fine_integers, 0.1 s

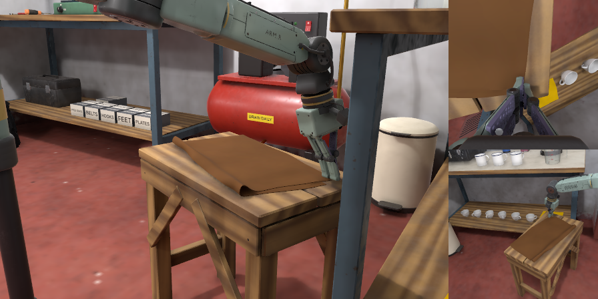R 278 -729 500, -5 -25 -97, 31 -93 23, 0. Camera -510 -348 808, 94 -18 -30, -19 -98 0
27847,-72923,50008,28608,4383,-1308,0

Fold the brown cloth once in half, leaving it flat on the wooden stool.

27060,-72768,49908,28610,4399,-1342,2
